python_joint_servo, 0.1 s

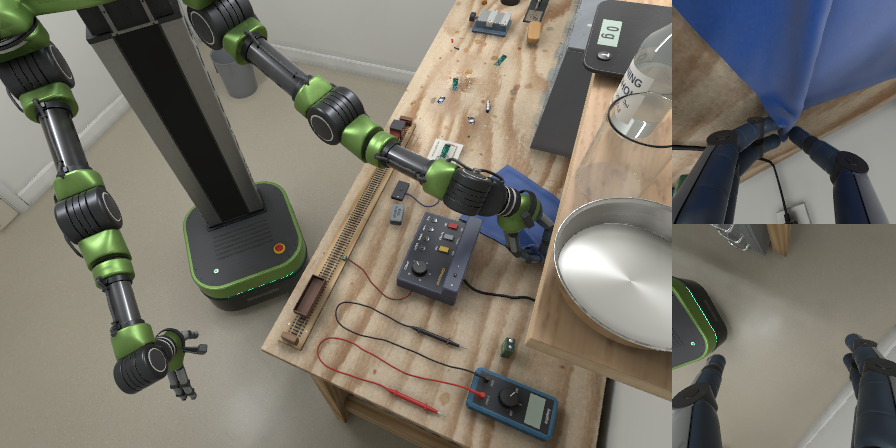R joints -6 62 16 15 -115 23, 686 -133 717, 0 0 -100, 97 -26 0, 126, tips 0 -75 146, 12 74 147, -12 74 147. L joints 28 65 30 -51 -50 -91, 802 688 898, 47 31 -83, -5 95 32, 7, tips 0 14 144, 12 -10 146, -12 -10 146. Torso joints 453. Camera 1125 213 1741, -55 10 -83, 33 94 -11
right.servo_j([-0.100, 1.077, 0.285, 0.257, -2.014, 0.393])
right.gripper.move(0.126)
right.move_thumb(0.000, -0.075, 0.146)
right.move_index(0.012, 0.074, 0.147)
right.move_middle(-0.012, 0.074, 0.147)
left.servo_j([0.492, 1.135, 0.524, -0.882, -0.867, -1.592])
left.gripper.move(0.007)
left.move_thumb(0.000, 0.014, 0.144)
left.move_index(0.012, -0.010, 0.146)
left.move_middle(-0.012, -0.010, 0.146)
torso.move(0.453)

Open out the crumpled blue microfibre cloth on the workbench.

left.gripper.move(0.032)
left.move_thumb(0.000, 0.024, 0.146)
left.move_index(0.012, -0.023, 0.147)
left.move_middle(-0.012, -0.023, 0.147)
